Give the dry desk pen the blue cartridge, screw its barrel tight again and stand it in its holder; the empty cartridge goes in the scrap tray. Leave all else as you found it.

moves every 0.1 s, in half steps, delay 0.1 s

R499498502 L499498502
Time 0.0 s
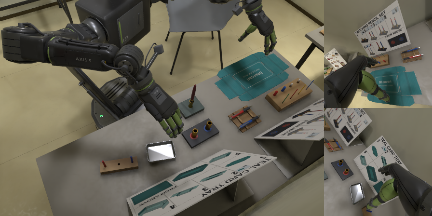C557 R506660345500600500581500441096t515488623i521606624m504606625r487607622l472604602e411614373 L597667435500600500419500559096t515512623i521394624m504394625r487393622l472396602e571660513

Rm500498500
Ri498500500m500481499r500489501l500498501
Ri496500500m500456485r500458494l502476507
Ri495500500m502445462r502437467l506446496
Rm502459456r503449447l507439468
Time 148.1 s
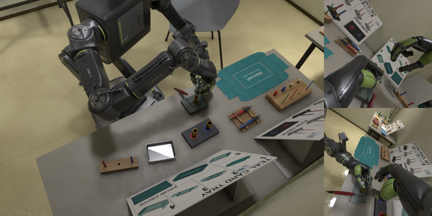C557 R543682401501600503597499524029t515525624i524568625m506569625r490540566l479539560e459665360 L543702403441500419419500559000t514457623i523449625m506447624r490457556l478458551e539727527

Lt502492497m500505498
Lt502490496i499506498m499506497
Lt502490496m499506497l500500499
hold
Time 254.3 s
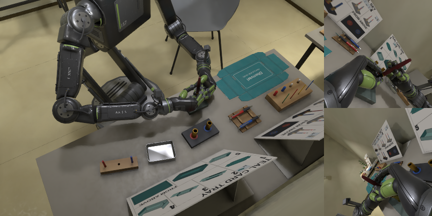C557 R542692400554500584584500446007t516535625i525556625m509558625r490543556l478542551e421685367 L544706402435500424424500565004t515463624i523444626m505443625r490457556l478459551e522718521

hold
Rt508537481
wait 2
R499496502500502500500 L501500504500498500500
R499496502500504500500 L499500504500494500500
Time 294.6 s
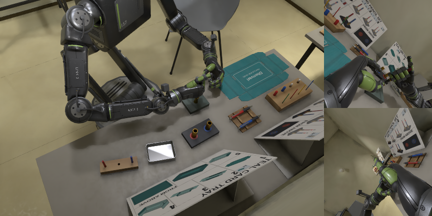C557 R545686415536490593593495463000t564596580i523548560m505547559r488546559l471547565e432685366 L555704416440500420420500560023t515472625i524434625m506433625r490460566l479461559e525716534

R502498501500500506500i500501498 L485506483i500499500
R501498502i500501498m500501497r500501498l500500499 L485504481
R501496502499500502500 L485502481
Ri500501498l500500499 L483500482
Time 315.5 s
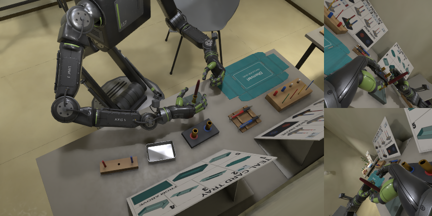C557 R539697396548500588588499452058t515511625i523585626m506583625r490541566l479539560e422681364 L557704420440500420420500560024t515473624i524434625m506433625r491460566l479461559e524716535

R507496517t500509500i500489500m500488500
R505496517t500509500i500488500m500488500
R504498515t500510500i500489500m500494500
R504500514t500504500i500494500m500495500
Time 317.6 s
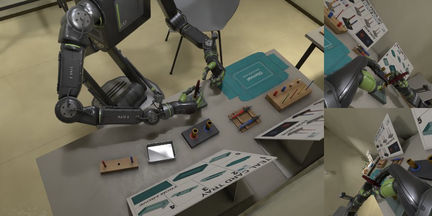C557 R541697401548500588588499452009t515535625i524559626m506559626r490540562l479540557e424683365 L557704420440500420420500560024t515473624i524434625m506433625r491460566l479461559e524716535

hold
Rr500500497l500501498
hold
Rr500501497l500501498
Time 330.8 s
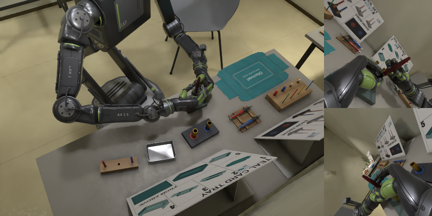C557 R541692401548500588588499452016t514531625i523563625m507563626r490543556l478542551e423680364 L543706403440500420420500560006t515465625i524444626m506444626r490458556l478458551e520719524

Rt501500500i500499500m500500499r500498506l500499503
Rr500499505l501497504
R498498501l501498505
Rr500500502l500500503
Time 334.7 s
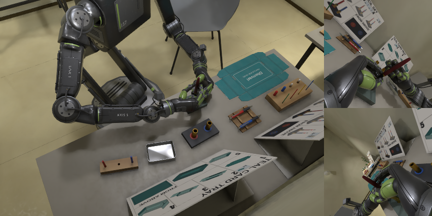C557 R541692400548500588588499452011t515530625i524557625m506557626r490541566l479539560e423680364 L542706403440500420420500560006t515465624i524444626m506444625r490457556l478458551e520719524

Rt500506499i500499499m500497499
Rt501511497i499498498m500495498r500500497l500500498
Rt501514497i499497498m500494498l501500497
Rt501511497r500500497
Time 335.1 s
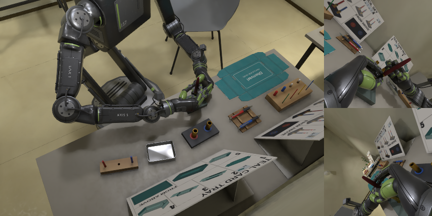C557 R541692400548500588588499452010t515531624i524556625m507556625r490541566l479539559e423680364 L542706403441500420420500559006t515465624i524444626m506444625r490457556l478458551e520719524

Ri499495498r500500497l501501497
Rr500500497
Rr500500497l500500498
R498498501t501506499i499497500m500497499r500500499
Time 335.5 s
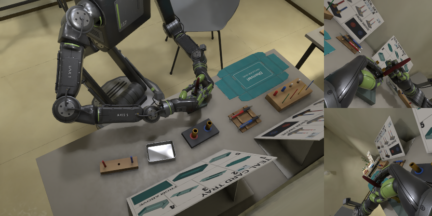C557 R541692400548500588588499452009t515532624i524556625m507556625r490541561l479540555e423680364 L542706403441500420420500559006t515465624i524444626m506444625r490457556l478458551e520719524

R496498499t500501500i500500501m500499500r500500502l500500501
R494498500t500498500i500502500m500502500r500500502
Rt500498500i500503500m500503500
Ri500503499 Lt502488497m500504498
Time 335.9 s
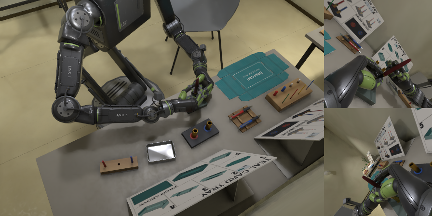C557 R540692400548500588588499452011t515530625i524556626m507557626r490540562l479540556e423680364 L542706403440500420420500560006t515465624i524444626m506444625r490457556l478458551e520719524

L501498502
Rt500502500i500503500m500503500r500500502l500500501
Rl500499502
Rt500507500i500496501m499494500r500500504l500499504
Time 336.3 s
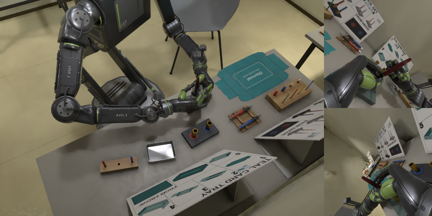C557 R540692400548500588588499452015t515530625i524560625m507560626r490540563l479540556e423680364 L543706403440500420420500560006t515465625i524444626m506443625r490457556l478458551e520719524

Rt500507500i500495500m499494500l500499503
Rt500507500i500494500m500494500
Rt501504499i500497499m500497499
Rt501509497i499496498m500495497r500500499l500500499
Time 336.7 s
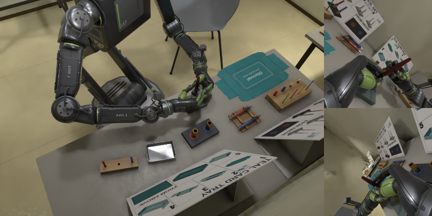C557 R540692400548500588588499452010t515533626i524558626m506558627r490540566l479539560e423680364 L543706403440500420420500560006t515465625i524444626m506444625r490457556l478458551e520719524

Rt501513495i498494497m499493496r500500497l501500497
Rt501514496
Rt501513496r500500497l501500497
Rr499500497l500500497
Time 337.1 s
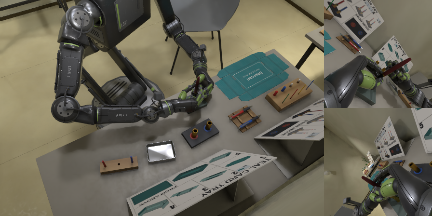C557 R540692400548500588588499452008t515534625i524557625m506557626r491540564l479539557e423679364 L543706403440500420420500560006t515465625i524444626m506444625r490457556l478458551e520719524

hold
Rr500500497l500500498
Rr500501497l500501498
hold
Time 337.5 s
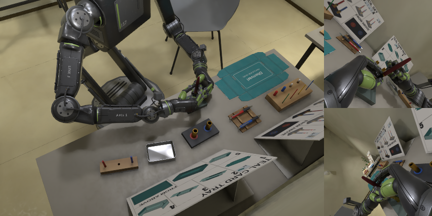C557 R540692400548500588588499452008t515534625i523557625m506557626r490540561l479539555e423680364 L543706403440500420420500560006t515465625i524444626m506444625r490457556l478458551e520719524

Rr500501497l500501498
hold
hold
Rr500501499l500501499
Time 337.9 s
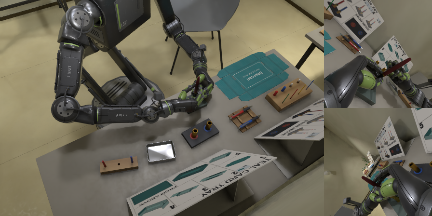C557 R540692400548500588588499452008t515534625i523557625m506557626r490541557l479540552e423680364 L543706403440500420420500560006t515465625i524444626m506444625r490457556l478458551e520719524

hold
hold
Rr499501499l500501500
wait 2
R502500506t500507498i500497499m500496498
Rt500501500i500499500m500499500
Rt500498500i500502500m500502500r501500500
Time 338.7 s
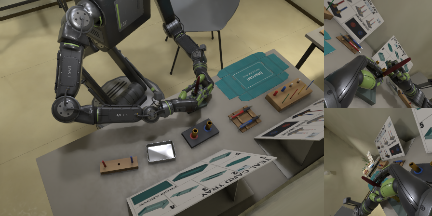C557 R540692400548500588588499452009t515533625i524557625m506558626r490543556l478542551e423680364 L543706403440500420420500560006t515465625i524444626m506444625r490457556l478458551e520719524

R499498504t500496500i500504500m500504500
hold
hold
Rt501508499i500495500m500494499r500497510l501497509
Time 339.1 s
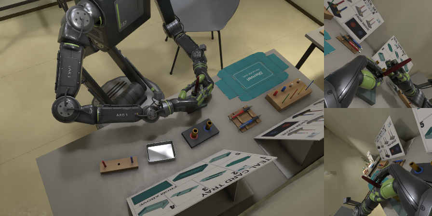C557 R540692401548500588588499452016t514530625i524561626m506561626r491543556l478542551e423680364 L543706403440500420420500560006t515465625i524444626m506443625r490457556l478458551e520719524

hold
Ri500494500m500494500
Rt500503499i499498499m500498499l500500502
Rt501508497i499496498m500496497r499501499l500500499 Lt503488496
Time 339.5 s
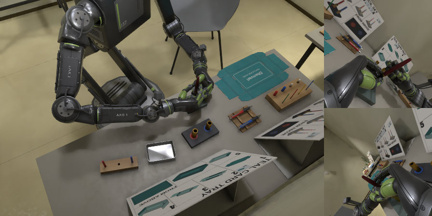C557 R540692401548500588588499452010t515533625i524557626m506558627r491540566l479539560e423680364 L543706403440500420420500560006t515465625i524444626m506444625r490457556l478458551e520719524

Rt501513496i499495498m499494497r500500497l500500497
Rt501515496i499494498m499494497r500500497l501500497
Rt501514496r500500497
Rr500500497l501501497
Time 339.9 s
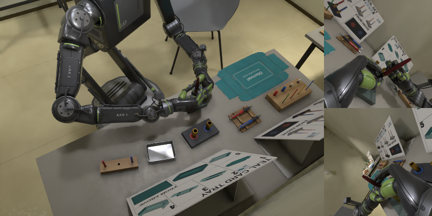C557 R540692401548500588588499452008t515534625i524557626m506558626r490540563l479539557e423680364 L542706403440500420420500560006t516465625i524444626m506444625r490457556l478458551e520719524

Rr500500497
hold
Rr500500497l500500498
hold
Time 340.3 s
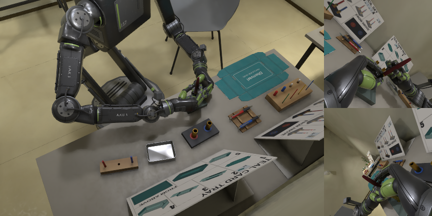C557 R540692401548500588588499452008t515534625i524557626m506558626r490540560l479540554e423680364 L543706403440500420420500560006t516465625i524444626m506444625r490457556l478458551e520719524

Rt501510497i499495498m500495498
R498498501t500503499i500498499m500498499r500500501l500500501
Rt500499500i500501500m500501500
R498498501t500497500i500503500m500503500
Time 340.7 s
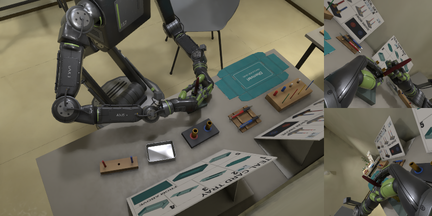C557 R540692400548500588588499452010t515533625i524557625m506558626r491540559l479540554e423680364 L543706403440500420420500560006t516465625i524444626m506444625r490457556l478458551e520719524

Ri500504500m500503500
Rt500498500
Rt500499500i500502500r500500501
Rt500507500i500495500m500494500r500500507l500499506
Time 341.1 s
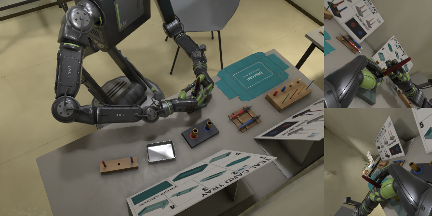C557 R540692400548500588588499452016t515531625i524561625m506561626r491540560l479540554e423680364 L543706403440500420420500560006t516465625i524444626m506444625r490457556l478458551e520719524

Rt500507500
Ri499494500m500494500
Rt501505498i499498499m500497498l500500501
Rt501510497i499497498m500495497r500501498l500500499
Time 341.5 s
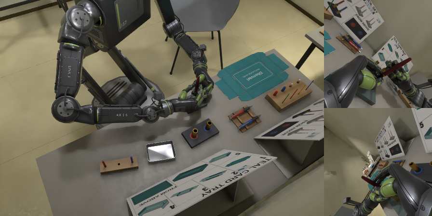C557 R540692400548500588588499452010t514533626i524558626m506558627r491540566l479539560e423680364 L543706403440500420420500560006t516465625i524444626m506443625r490457556l478458551e520719524

Rt502514495i499495498m500494496r500500497l501500497 Lt501488496i498506498m500504499
Rt502515495i499494498m500493496
Rr500500497l501501497
Rt501513496m499492497r500500497
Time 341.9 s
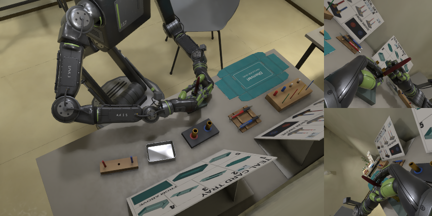C557 R540692400548500588588499452009t515535624i524558626m507559626r491540564l479539557e423680364 L543706403440500420420500560006t515465624i524444626m507443626r490457556l478458551e520719524

Rl500500498
Rr499500497l500500498
hold
Rr500500497l500500498
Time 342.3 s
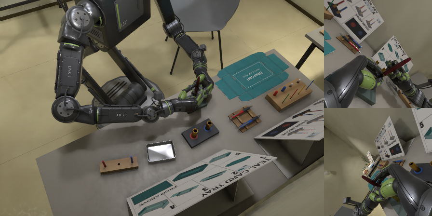C557 R540692400548500588588499452009t515534625i524558626m506559626r490540560l479540555e423680364 L543706403440500420420500560006t515465624i523444626m507443626r490457556l478458551e520719524

R499496502500498500500t502515495i498492497m500491496r500501497l500501498 Lt502486495m499505497
R501496502500496500500t502518494i498491497m500490495 L501498502500504500500t502481493i498509496m499507496
R500496500500492500500m499490495l500501498 L501498502500506500500
R501496502r500501499l500501499 L502498501500504500500
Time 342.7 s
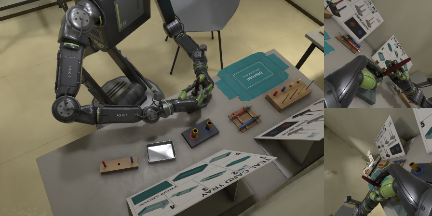C557 R540692400546500589589499454008t515535625i524558625m507558626r490541557l479541552e423679363 L543706403439500421421500561005t515464624i523444626m506443625r490457556l478458551e521719524

Rl500501499 L501500502500502500500i499509497
hold
Ri499492497r499502499
hold
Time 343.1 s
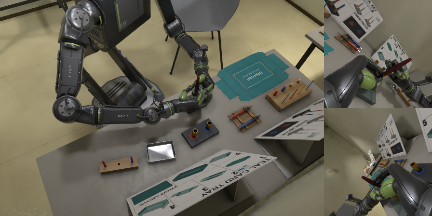C557 R540692400544500590590500456008t514534625i524557625m506558626r490542556l478542551e424678363 L543706403438500422422500562005t515464624i524444626m506443625r490457556l478458551e521719524

hold
R501498502500496500500 L500498500500504500500
R502498499500492500500 L500496500500508500500
hold
hold
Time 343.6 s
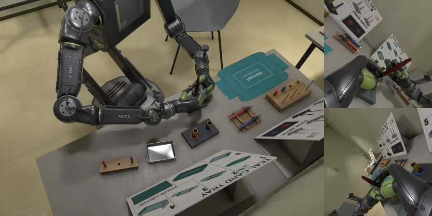C557 R540692400542500591591500458008t514534625i524557625m506558625r490543556l478542551e425678362 L543706403436500423423499564005t515464624i524444626m506443625r490457556l478458551e522718523

hold
R499498504498496501500 L501498502500504500500
R501498504498492501500 L502500501500508500500
hold
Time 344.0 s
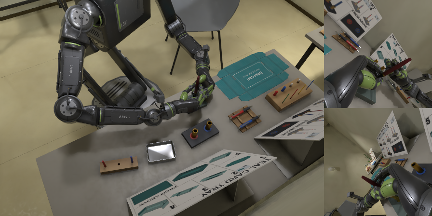C557 R540692400540501592592500460008t514534625i524557625m506558625r490543556l478542551e426677362 L543706403434500424424499566005t515464624i524444626m506443625r490457556l478458551e523718523

hold
R499498502
L499498502
hold
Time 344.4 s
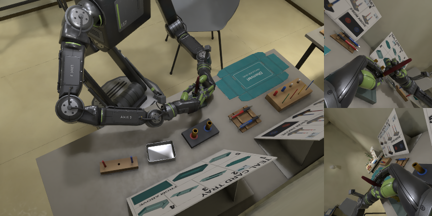C557 R540692400538501593593500462008t514534625i524557625m506558625r490543556l478542551e427676362 L543706403433500426426499567005t515464624i524444626m506443625r490457556l478458551e523718522

R501498502500502500500t503519493m500492496
L499498502498498501500
R499498502500504500500 L499496502498496501500
L499496502500496500500
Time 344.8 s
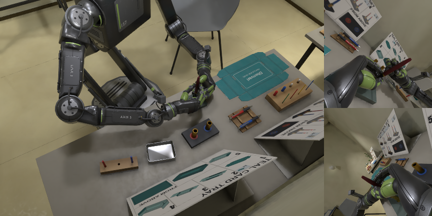C557 R541692400539501592592500461008t514534625i524557625m506558625r490543556l478542551e427677362 L543706403433500426426500567005t515464624i524444626m506443625r490457556l478458551e523718522

R498498501500504500500 L499498502500496500500
R499498502500504500500 L499498502
R499498502500504500500 L499496502500496500500
L499496502
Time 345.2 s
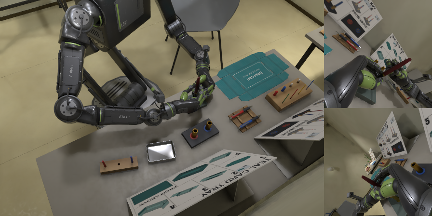C557 R541692400542501591591500458008t515534625i524557625m506558625r490543556l478542551e426677362 L543706403435500424424499565005t515464624i524444626m506443625r490457556l478458551e522718523

R499498502500504500500 L499498502499496498500
R497498503
R497498503500502500500 L498498501500498500500
hold
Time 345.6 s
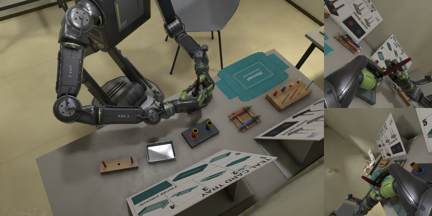C557 R540692400544500590590500456008t515534625i524557625m506558625r490543556l478542551e424678363 L543706403437500422422500563005t515464624i524444626m506443625r490457556l478458551e522718523

hold
Rt503523492i498491497m499490496 Lt503477491i497511496m500509497
Rt504533485i497485494m499484493r500500501 Lt505467484i496517493m499514494
Rt505536482i496483493m499483492 Lt506464481i496518491m499515492
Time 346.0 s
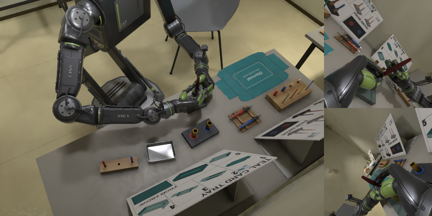C557 R540692400544500590590500456008t515535624i524558625m506559625r490543556l478542551e424678363 L543706403438500422422500562005t515464624i524444626m507444625r490457556l478458551e521718523

Rt505536482i496482492m499481491 Lt506463480i496519491m498516491
Rr500500499
Lm497515492
R501500502500498500500 L500498500500502500500m500516492
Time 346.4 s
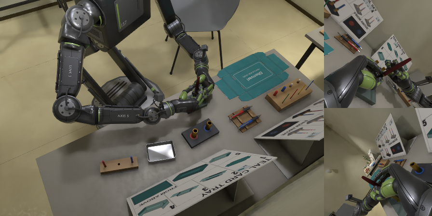C557 R540692400544500590590500456007t514535624i525557625m502558626r490543556l478542551e424678363 L543706403438500422422500562004t515464624i525445625m505444625r490457556l478458551e521718523

R501500504500488500500 L502498499500512500500m501517491
R503498503500476500500 L503498497500524500500
R506498500500470500500 L505496495498530501500m496515492
R504498501500472500500 L503496497498528501500
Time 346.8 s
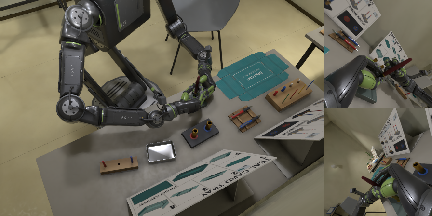C557 R541692400534500594594499466007t514535625i525556625m501557626r490543556l478542551e428676362 L543707403429500430430499571004t515464624i525445625m507445625r490457556l478458551e524717521

R501498502499482502500 L501496498500518500500
Lm502516492
hold
R497500503500500500500
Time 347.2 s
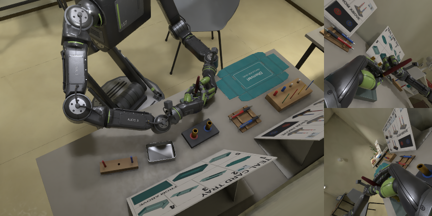C557 R541692400523501597597500477007t514535625i525556625m501557626r490543556l478542551e434673361 L543706402422500438438499578004t515464624i525446625m506445625r490457556l478458551e528715517

Lm497514493
Rt505534483i496485493m504483491 Lt505465483i495516493m496512495
Rt504529488i496488495m504486493 Lt504471487i496513495m498510496
Rt503525490i496490496m502489494 L501498502t505475489i496511495
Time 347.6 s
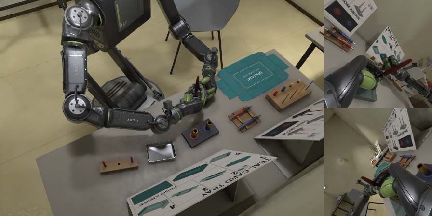C557 R540692400523501597597500477007t514535625i525556625m506558626r490543556l478542551e434674361 L543706402422500438438499578004t514464624i524446625m505444626r490457556l478458551e528715517

Rt501522492i497491497m498491496 Lt504477491i497510496m501508496
Rt501519493i498492497m499492496 Lt504480493i497509497m500507497
Rt501518494m500492497 Lt504481493i498508497m499506497
Rt501517494i498492497 Lt504482494m499505498
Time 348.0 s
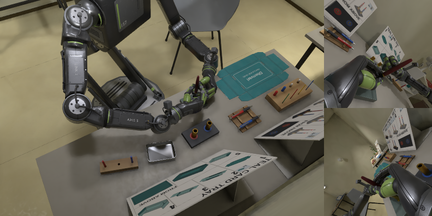C557 R540692400523501597597500477008t514535625i524557625m506559626r490543556l478542551e434674361 L543706402422500438438499578005t515465624i523445626m507444626r490457556l478458551e528715517

R501498502500498500500t502518494 Lt504480493m499506497
R502496501500492500500t502520493i498491497m499490496 L502498499500506500500t504478492m499507497
R503496503500488500500 L502498499500514500500m499508496
R503496503500484500500 L502498499499516498500
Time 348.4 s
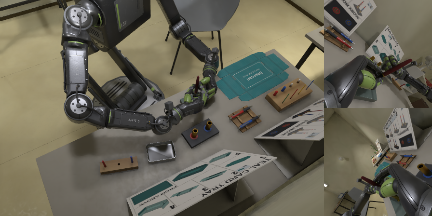C557 R541692400520501598598500480008t514535625i523557625m507559626r490543556l478542551e435673361 L543706402420500440440499580005t515465624i523445626m506444626r490457556l478458551e529715516

R501496504500484500500t502521492 L502498499500516500500
L502498499500510500500
hold
R499498502 L501498502
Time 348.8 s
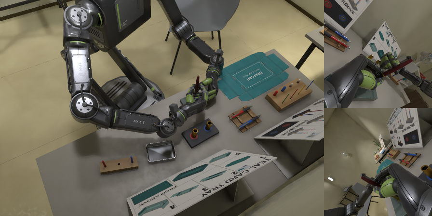C557 R541692401511500599599500489008t514535625i523557626m507559626r490543556l478542551e440672361 L543706402415500448448500585005t515465625i523446625m506445625r490457556l478458551e532713512

L501498502
R501498502500498500500
R501498502500492500500 L500498500500506500500
R502496501500486500500 L501498498500514500500
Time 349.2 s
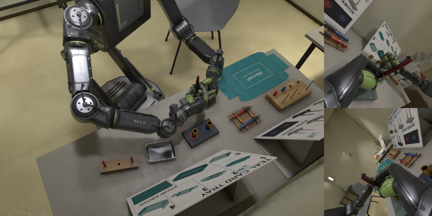C557 R541692400510500599599500490008t514535625i523557626m507559626r490543556l478542551e440672361 L543706402415500448448500585005t515465625i523446625m506445625r490457556l478458551e532713512

R504496501499484498500 L501498498500516500500
R502498501499484498500 L502498499500516500500
L500498500500510500500
Rt503520493i499490496m499489495 L500498500
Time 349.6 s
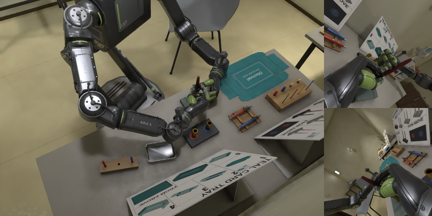C557 R541692400499500600600499501008t514535624i523558626m507559626r490543556l478542551e446672363 L543706402409500458458500591004t515465625i523446625m506445625r490457556l478458551e535710508

hold
hold
R501498504500492500500 L500498500500508500500
R501496504500486500500 L499498498500514500500t502478491
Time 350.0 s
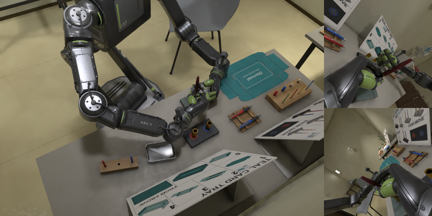C557 R541692400498500600600499502008t514535624i524557625m506559626r490543556l478542551e447672363 L543706402409500459459500591004t515464624i523446625m506445625r490457556l478458551e535710507

R503498503500484500500 L501500498500516500500
R503498503500484500500 L502500499500514500500
L502498499500508500500
hold
